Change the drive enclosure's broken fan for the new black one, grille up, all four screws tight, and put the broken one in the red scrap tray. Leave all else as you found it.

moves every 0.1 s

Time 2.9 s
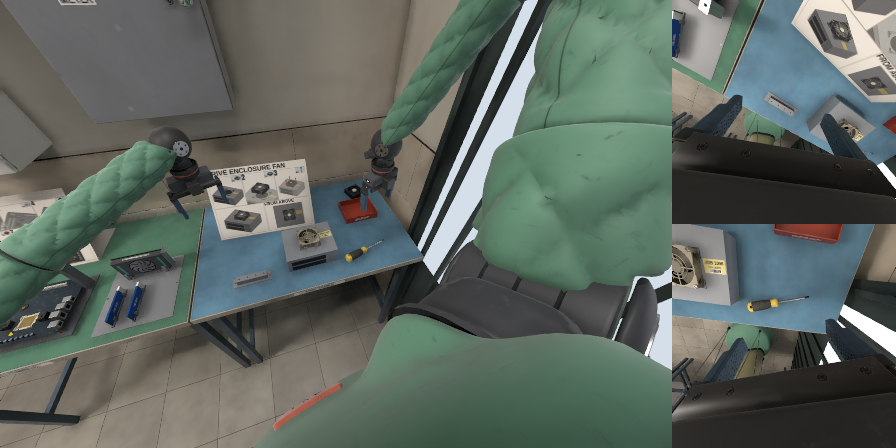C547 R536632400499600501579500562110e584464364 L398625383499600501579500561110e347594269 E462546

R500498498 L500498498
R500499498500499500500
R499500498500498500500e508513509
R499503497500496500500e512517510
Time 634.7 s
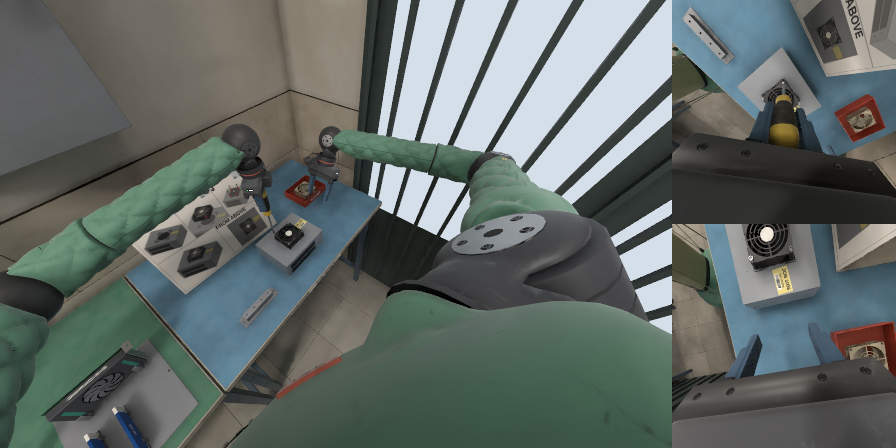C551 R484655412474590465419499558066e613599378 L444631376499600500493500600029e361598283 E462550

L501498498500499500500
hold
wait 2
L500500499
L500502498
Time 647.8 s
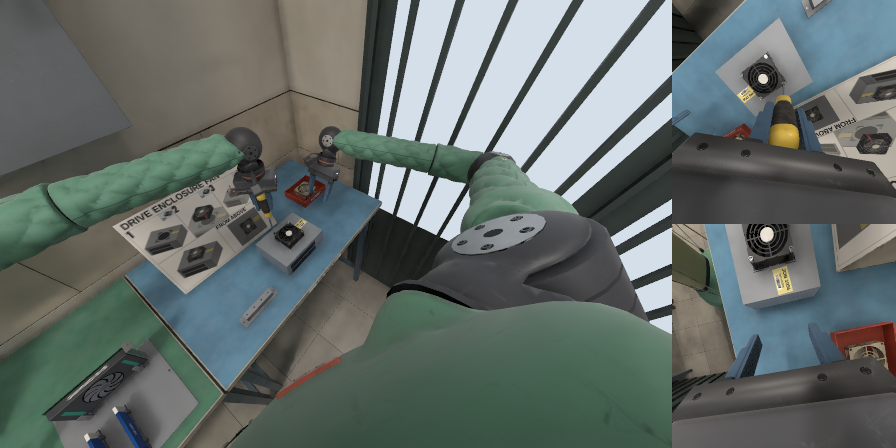C551 R484655412474590465419499558066e613599378 L444633375501600498401500490029e355572287 E462550

hold
hold
hold
L499497498
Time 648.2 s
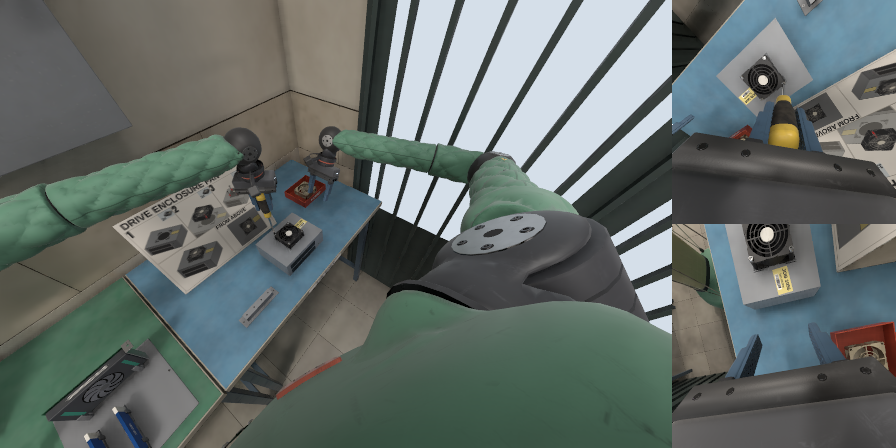C551 R484654412474590465419499558066e613599378 L444633375501600498400501492029e354572286 E462550

L500495499
L500494499
L501494499500499501500
L500495497500490500500
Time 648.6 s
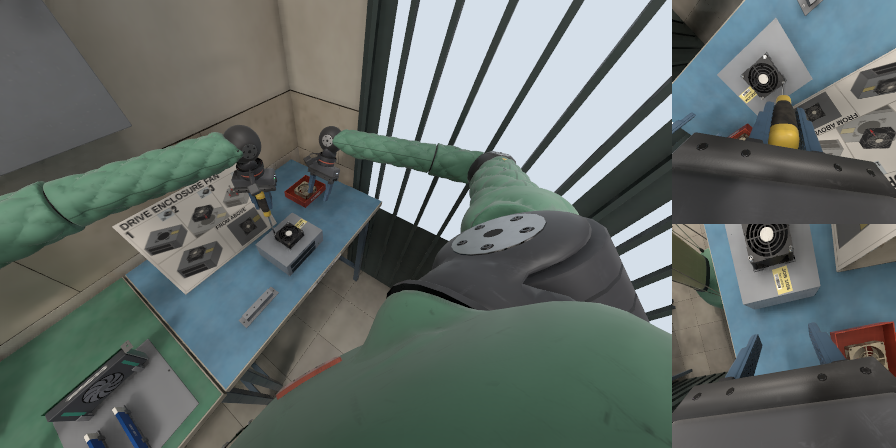C551 R484654412474590465419499558066e613599378 L445631375500600498400500490029e354571286 E462550

L500497497500477500500
L500498497500463500500
L500498498500453500500
L500498498500448500500e505510503
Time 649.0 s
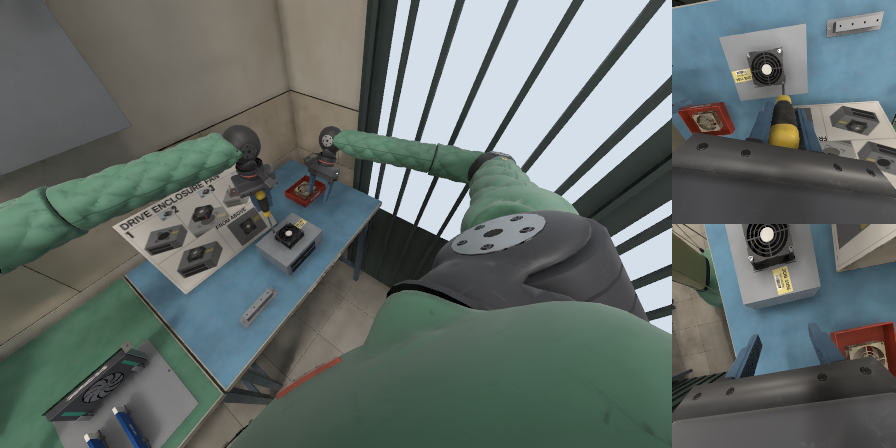C551 R484654412474590465419499558066e613599378 L445631374502600499422501437029e354575285 E462550

L500499499499448500500
L501499499499447500500
L500499499499447500500
L500498498500448500500e506511503
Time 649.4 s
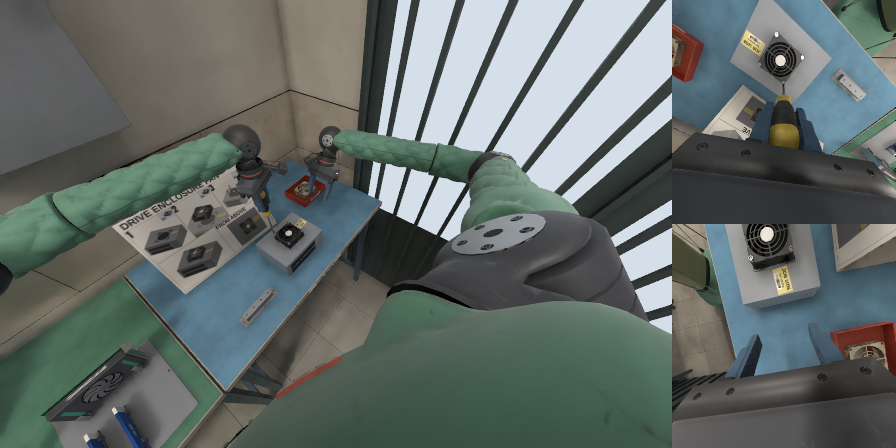C551 R484654412474590465419499558066e613599378 L445631375503600499489499401029e355579285 E462550

L501498498500447501500
L502498498500446501500
L501499500499446500500
L500499500499447500500e506513502
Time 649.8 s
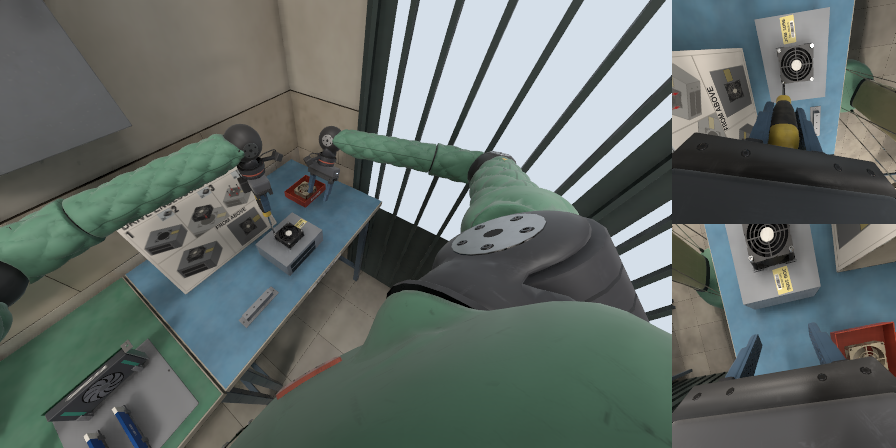C551 R484654412474590465419499558066e613599378 L446631375502600500563499423029e356584285 E462550

L500498498500448500500
L499498498500448500500
L499498498500447500500
L500498498500447500500e508515502
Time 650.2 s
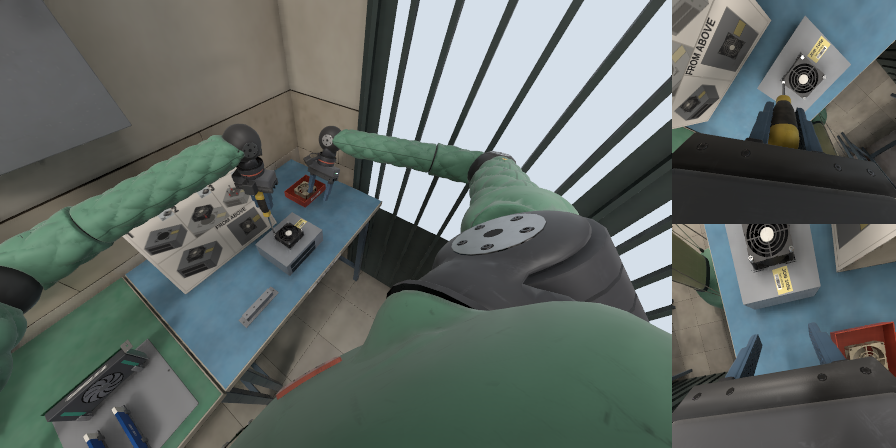C551 R484654412474590465419499558066e613599378 L445631375502600501599499489029e358590284 E462550

L500499498500447500500
L500499500499447500500
L500499500499448500500
L499498499500448500500e510516501
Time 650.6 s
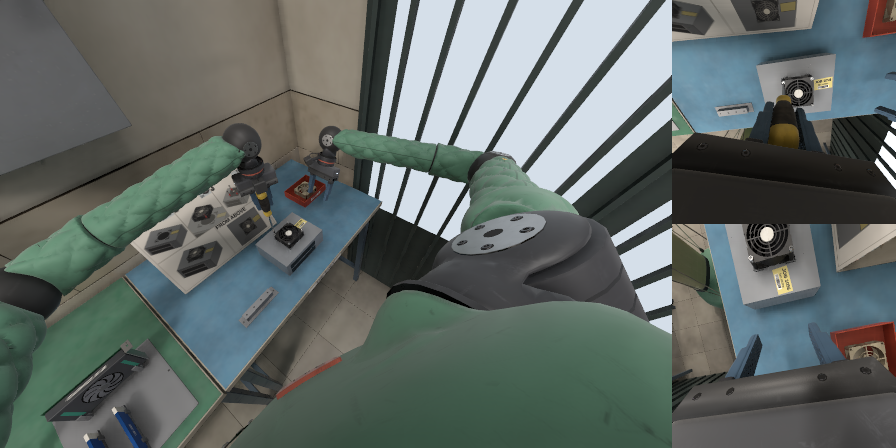C551 R484654412474590465419499558066e613599378 L445631376501600501578499563029e360597284 E462550

L499499498500448500500
L499498498500447500500
L500499497500450500500e510515502
L501498498500458501500e502497504
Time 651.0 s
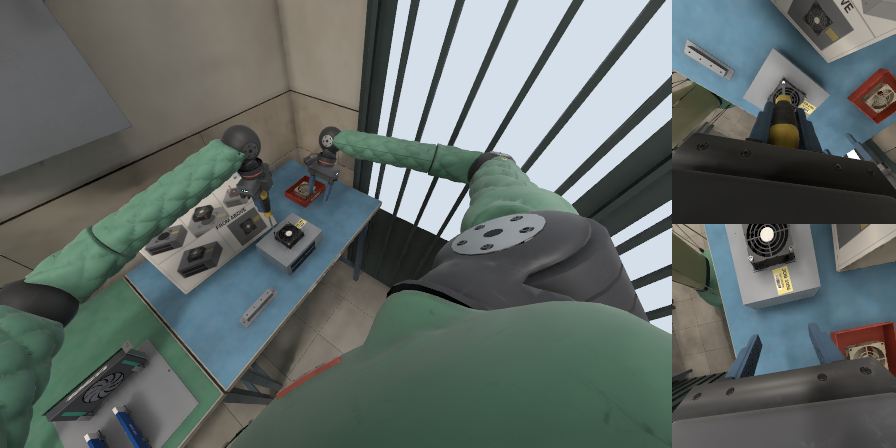C551 R484655412474590465419499558066e613599378 L444632376500600501514499599029e363604282 E462550

L499497498500470500500e495481506
L499497498500484500500
L500498498500494500500e501494504
L501499498
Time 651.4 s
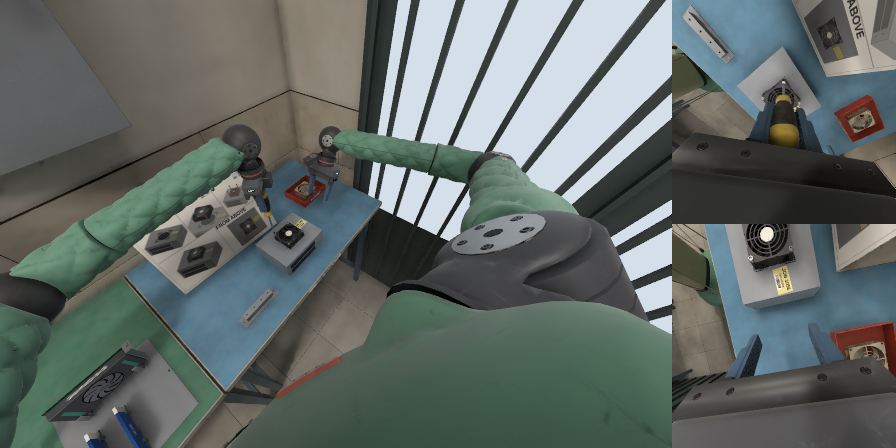C551 R484655412474590465419499558066e613599378 L444631376499600500492500600029e361599283 E462550

hold
hold
hold
L500500498
L501503498
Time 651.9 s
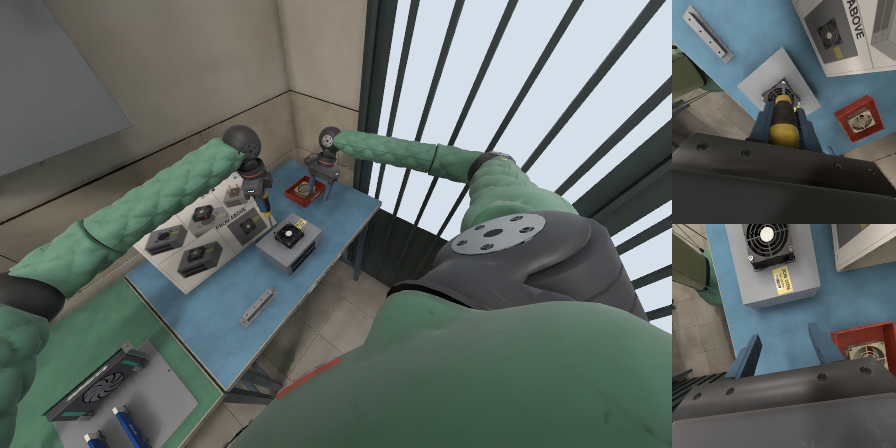C551 R484655412474590465419499558066e613599378 L444632376499600500492500600029e361599283 E462550

L501505498
L500507499
L501507499
L500508498
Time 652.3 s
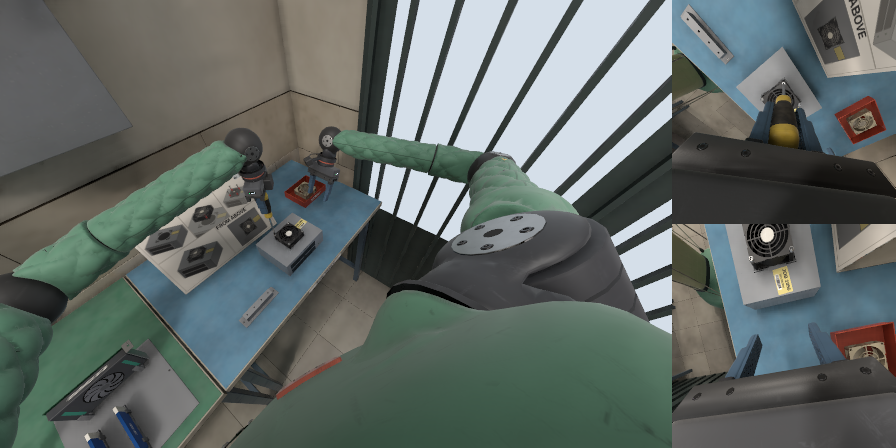C550 R484655412474590465419499558066e612600379 L444633376499600500492500600029e361600283 E462550

L500506498
hold
L500505500499504499500
L500505499500512499500
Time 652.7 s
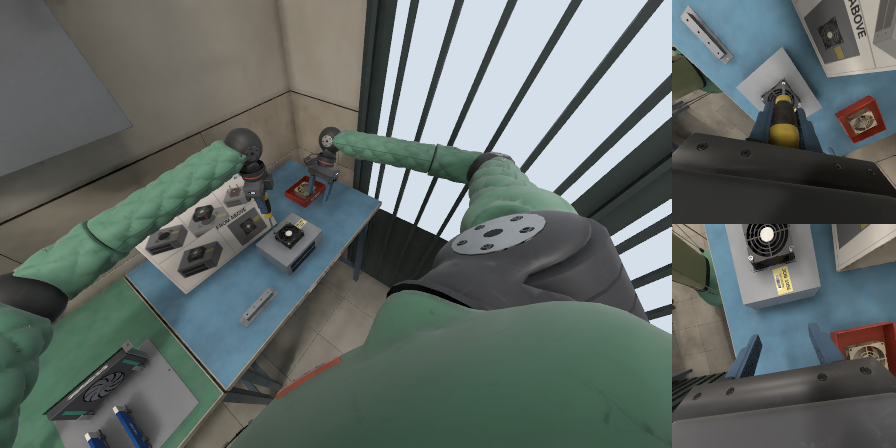C550 R484655413474590465418499558066e612600379 L444633376499600500495500600029e361600284 E462550

L500505497501518499500
L500505498501519499500
L500504499500519499500
L501504499500519500500
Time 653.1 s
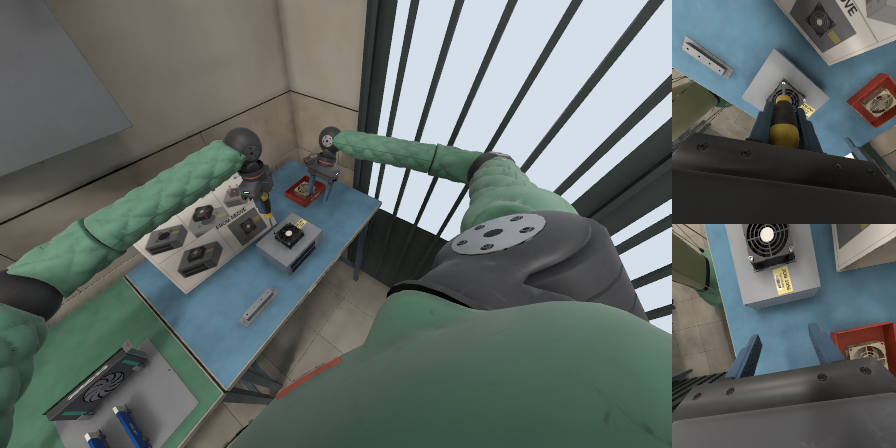C550 R484655413474590465419499558066e612600379 L444633376500600500521500598029e360597284 E462550

L501505497501520500500
L500505497501520499500
L500505499500519499500
L501504498500519500500
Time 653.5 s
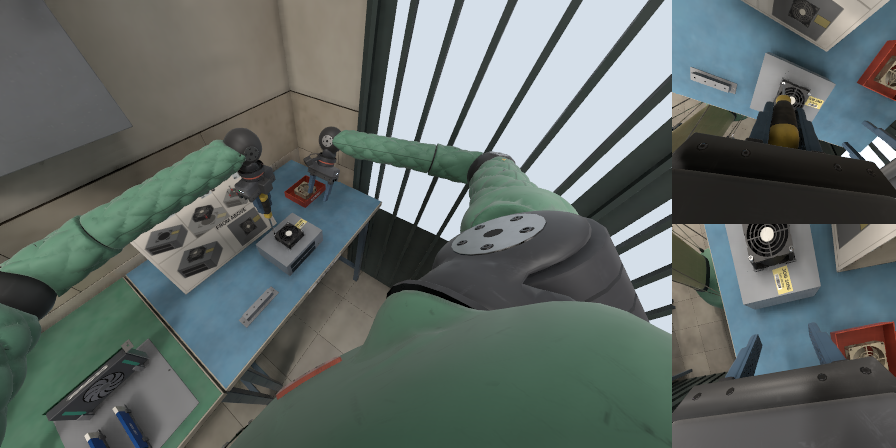C550 R484655413474590465419499558066e612600379 L444633376500600501548499588029e359595284 E462550

L502505499500520500500
L500505499500519499500
L500505498500519499500
L500505497501520499500
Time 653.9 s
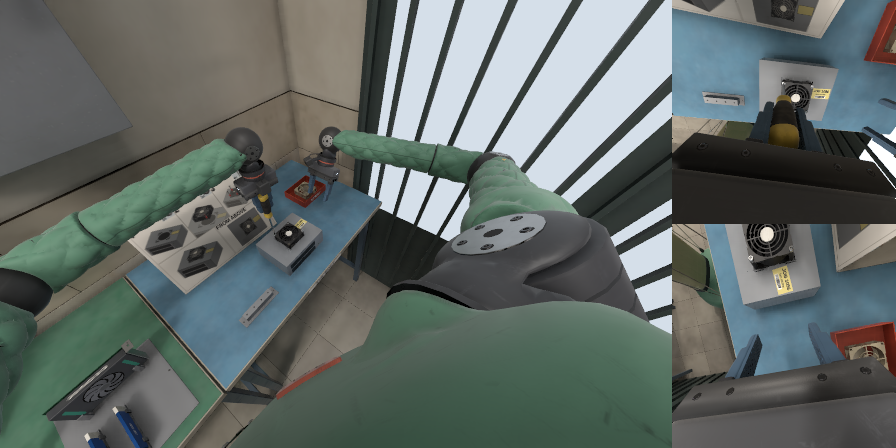C550 R484655413474590465419499558066e612600379 L445633376500600501570500571029e359593284 E462550

L500504498500520499500
L500504498500520499500
L500505498500520499500
L500505498500520499500
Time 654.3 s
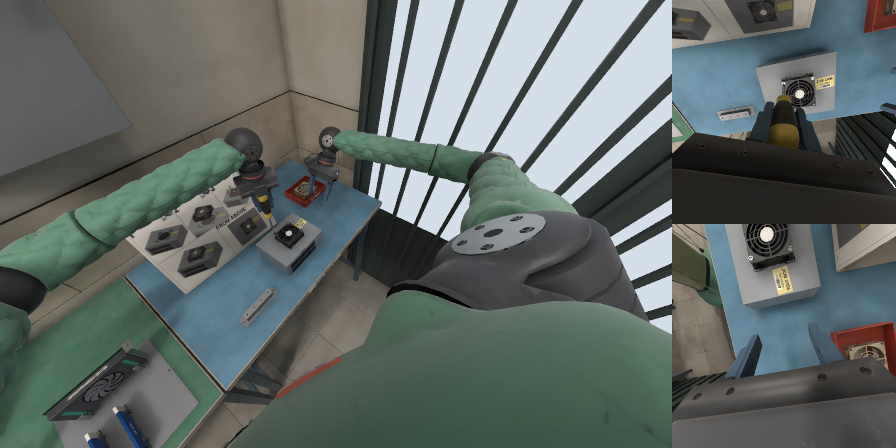C550 R484655412474590465419499558066e612600379 L445633376500600501588499548029e358591284 E462550

L502505498500519500500
L501505497501520500500
L500505498500520499500
L500505498500519499500
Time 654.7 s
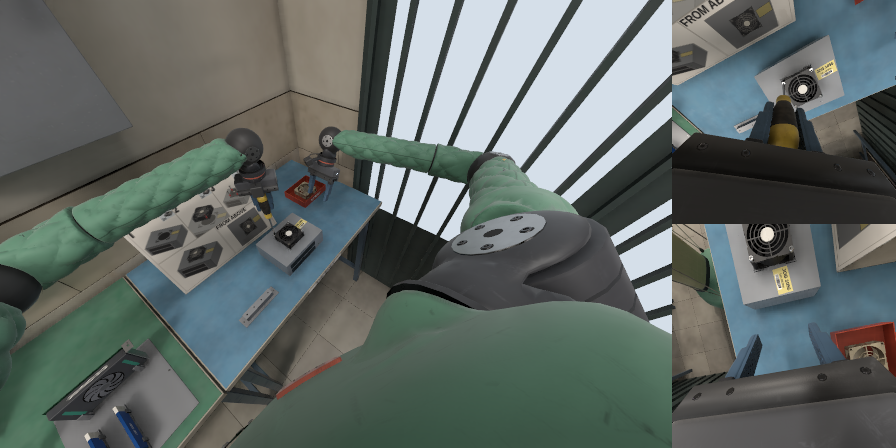C550 R484655413474590465419499558066e612600379 L445633376500600501598499521029e357589285 E462550

L500505498500519499500
L500505498500519499500
L500505498500520499500
L500505498500520499500
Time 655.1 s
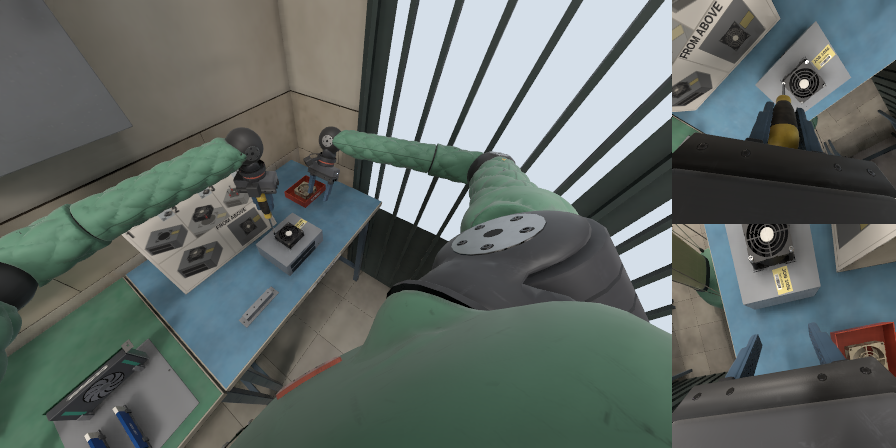C550 R484655412474590465419499558066e612600379 L445633376501600501600499492029e357587285 E462550

L500505498500520499500
L500505498500519499500
L500505496501519499500
L500505496501520499500
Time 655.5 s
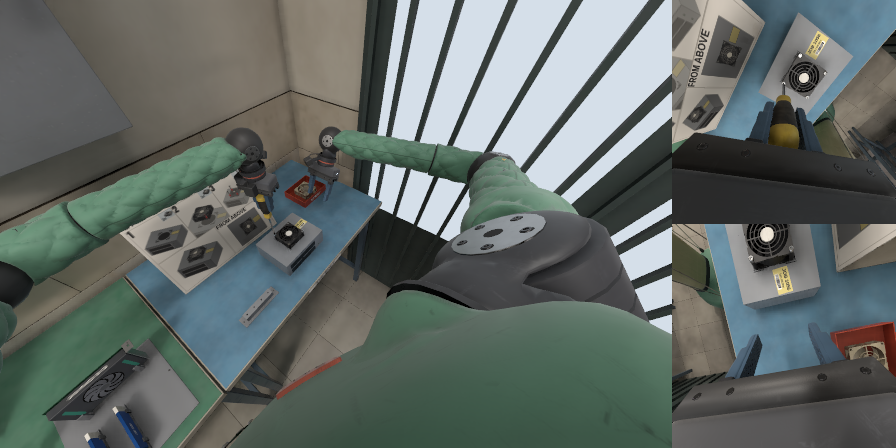C550 R484655412474590465419499558066e612600379 L445633376501600501594499465029e357585285 E462550

L499505498500520499500
L501505499499520500500
L501505497500519500500
L501505498500520500500
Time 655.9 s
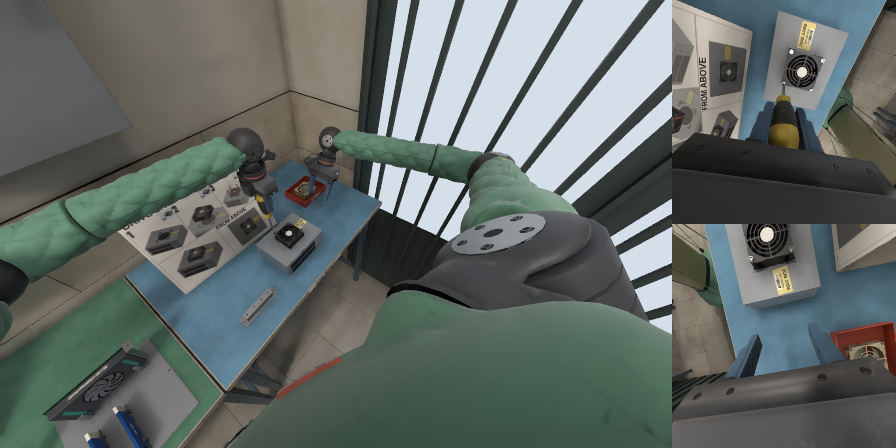C550 R484655412474590465419499558066e612600379 L446633376501600501580500440029e356583286 E462550

L499505497500520499500
L499505497500520499500
L499505497500520499500
L500505497500520500500
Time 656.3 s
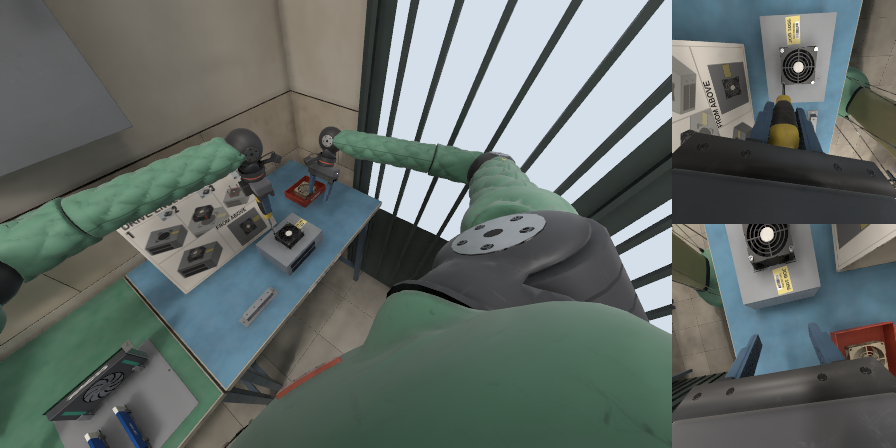C550 R484655412474590465419499558066e612600379 L446633376502600501560499420029e356582285 E462550

L500505497500520500500
L499505498500520499500
L499505499499520499500
L500505498500520500500
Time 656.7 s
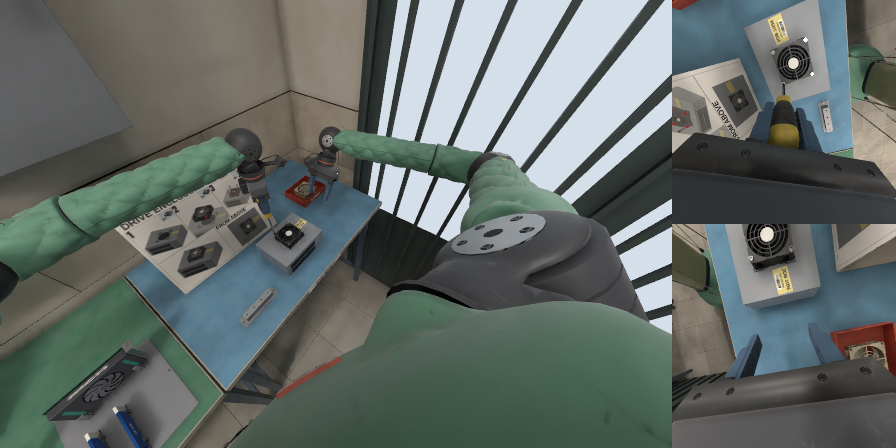C550 R484655413474590465419499558066e612600379 L445633376503600500535499406029e355580286 E462550

L500505498500520500500
L500505498500520500500
L500505498500520500500
L500505496501520500500
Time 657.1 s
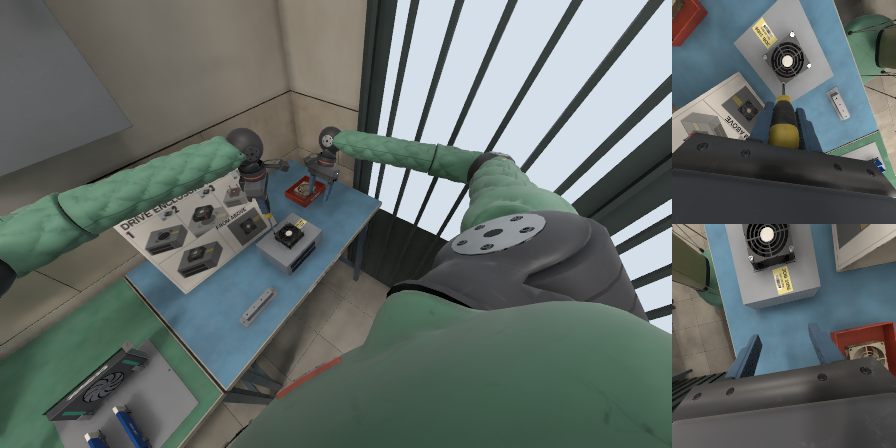C550 R484655412474590465419499558066e612600379 L446633375502600499507499400029e355579286 E462550

L499505498500520499500
L499505498500520499500
L500505498500521500500
L500505498500521500500
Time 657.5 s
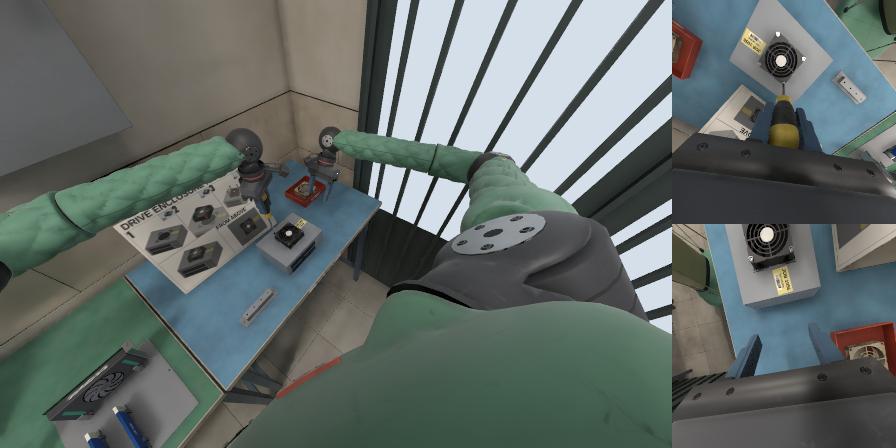C550 R484655413474590465419499558066e612600379 L445633375502600499478500402029e355577286 E462550

L498505498500517499500
L499505498500512499500
L500505497501509500500
L500505497501508500500
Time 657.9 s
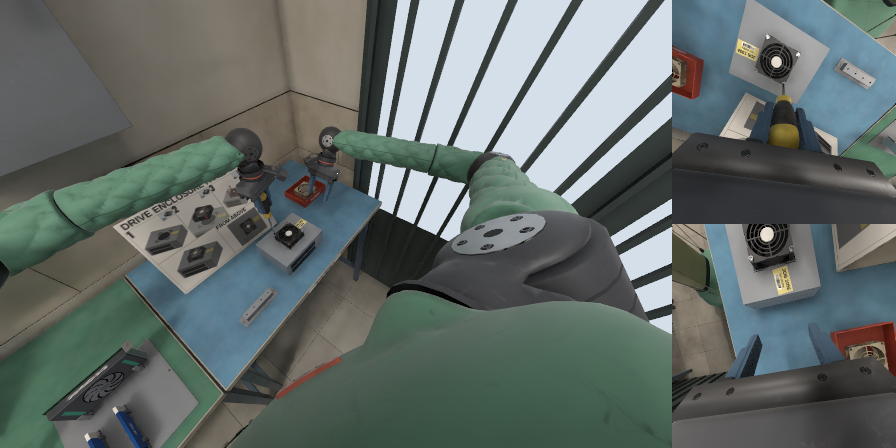C550 R484655412474590465419499558066e612600379 L445633375502600499461500408029e355577286 E462550

L499505498500507499500
L500505498500507500500
L500505498500508500500
L500505498500508500500
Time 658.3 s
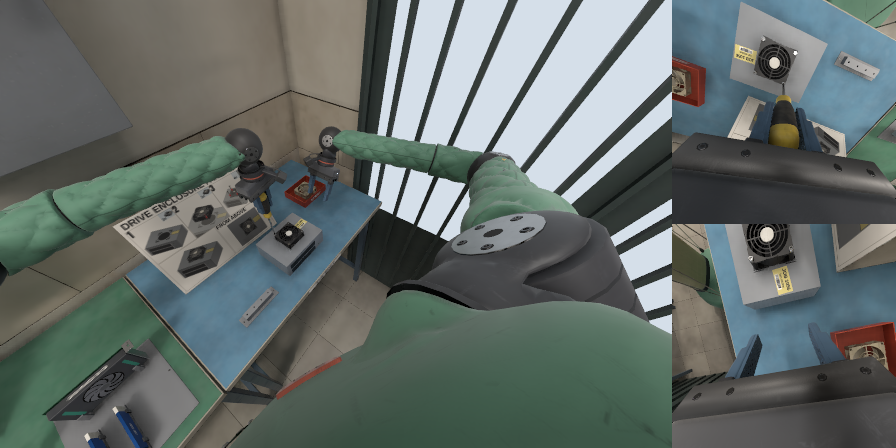C550 R484655413474590465419499558066e612600379 L445633375502600499452500412029e355576286 E462550

L500505498500507500500
L500505498500507500500
L499505498500507499500
L499505498500507499500
